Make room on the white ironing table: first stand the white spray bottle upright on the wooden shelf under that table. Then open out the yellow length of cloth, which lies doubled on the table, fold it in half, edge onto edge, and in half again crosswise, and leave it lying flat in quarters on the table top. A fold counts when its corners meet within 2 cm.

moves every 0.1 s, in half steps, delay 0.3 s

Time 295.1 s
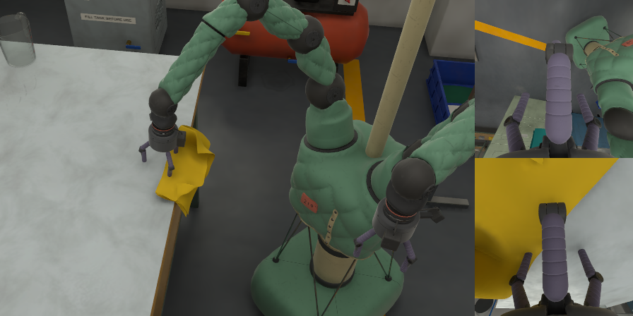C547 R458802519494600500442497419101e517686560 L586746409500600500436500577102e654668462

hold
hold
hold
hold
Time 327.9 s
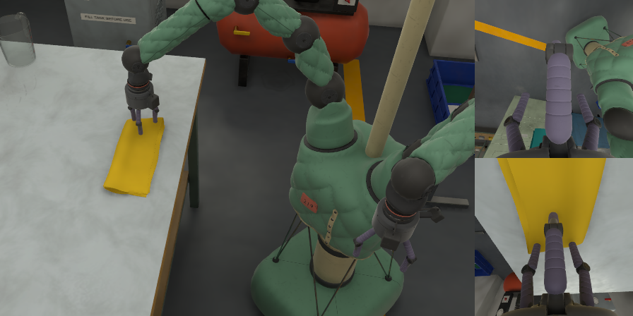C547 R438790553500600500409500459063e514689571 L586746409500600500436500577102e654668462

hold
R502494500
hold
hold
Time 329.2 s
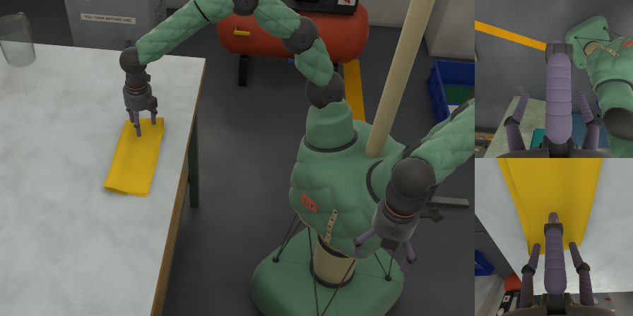C547 R437794550500600500409500459063e511691570 L586746409500600500436500577102e654668462

R508508513
R509504515
R509502515
R508504511
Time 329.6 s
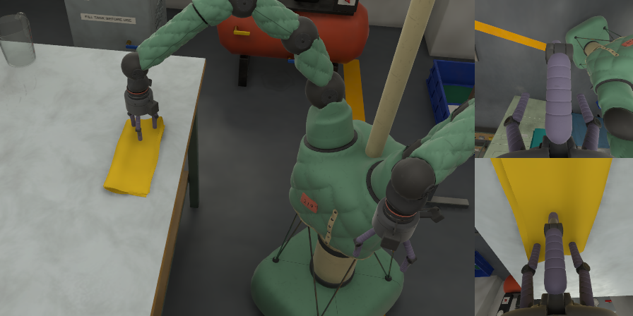C547 R438797551500600500409500459063e511692570 L586746409500600500436500577102e654668462

R508506509
hold
hold
hold
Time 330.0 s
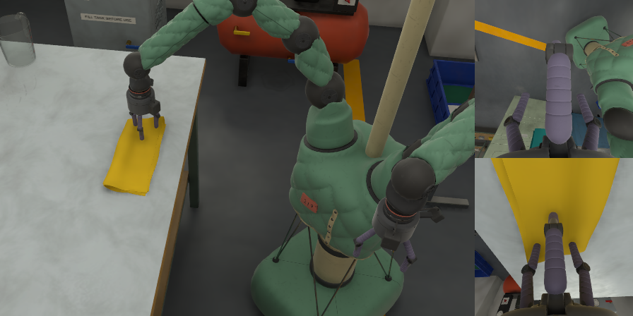C547 R439798553500600500409500459063e512692571 L586746409500600500436500577102e654668462

hold
R502494500
R502486500
R502480500
R502476500
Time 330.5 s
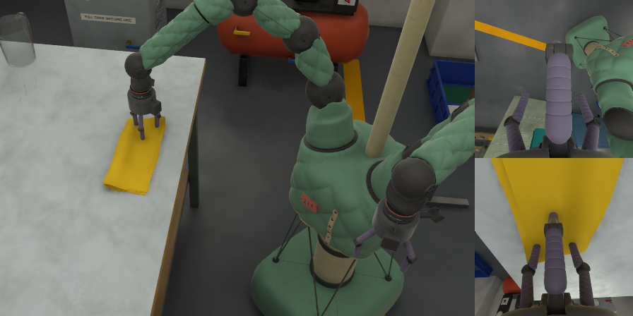C547 R439799553499600500409499459063e512691571 L586746409500600500436500577102e654668462

R502470500
R502464500
R502456502
R502452502
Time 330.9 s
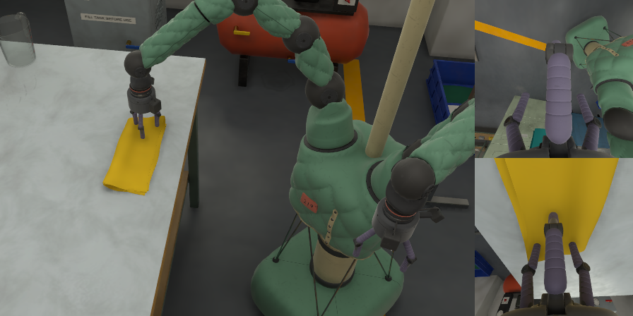C547 R439796553500600500409500459063e513690571 L586746409500600500436500577102e654668462

R502462502
R502474500
R502488500
hold
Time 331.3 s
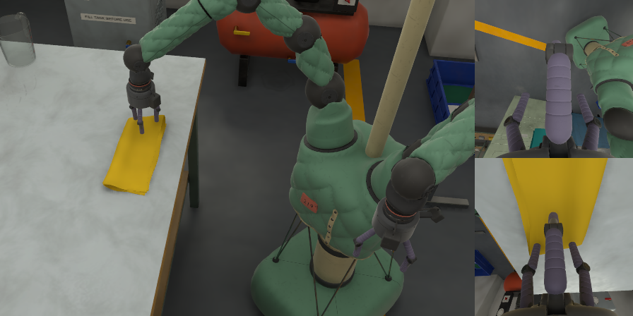C547 R439790553500600500409500459063e515688571 L586746409500600500436500577102e654668462

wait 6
R502508500
R500520500
R501526504
R502524510
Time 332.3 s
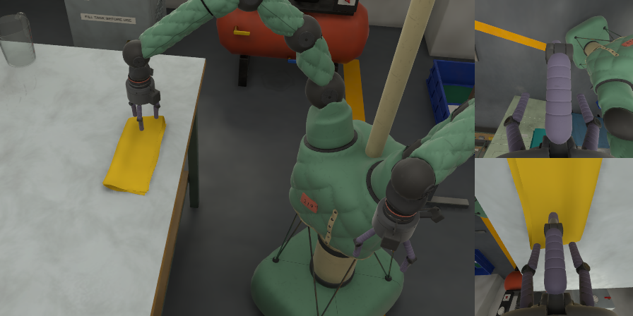C547 R439788553500600500409500459063e515688571 L586746409500600500436500577102e654668462

R503518514
R505516515
R505516513
R502514510
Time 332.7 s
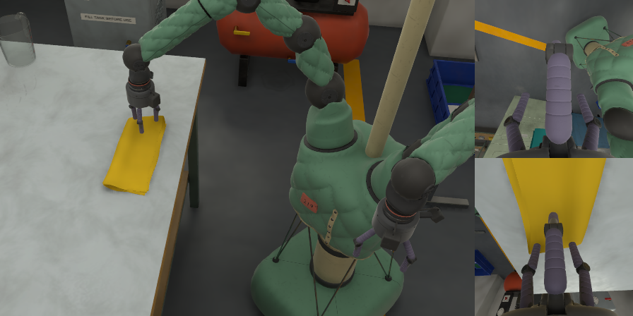C547 R439793554500600500409500459063e514689572 L586746409500600500436500577102e654668462

R501514508
R503514506
R503514504
R502512502
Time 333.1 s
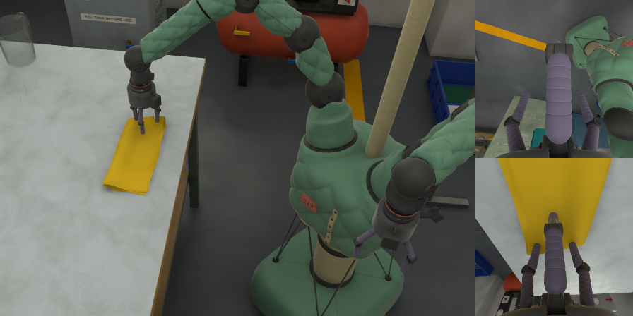C547 R439795556500600500409500459063e513690572 L586746409500600500436500577102e654668462

R502508502
hold
hold
hold
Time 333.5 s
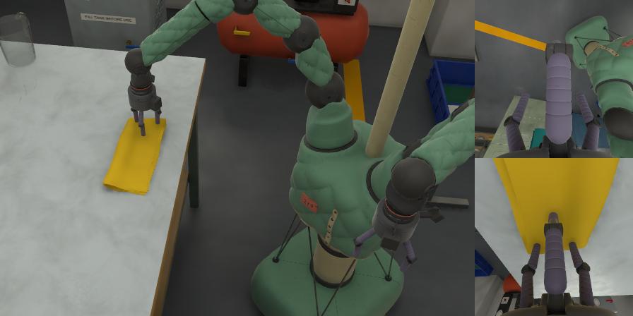C547 R439798556500600500409500459063e512691572 L586746409500600500436500577102e654668462

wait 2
R502494500
R502488500
R502484500
R500482500
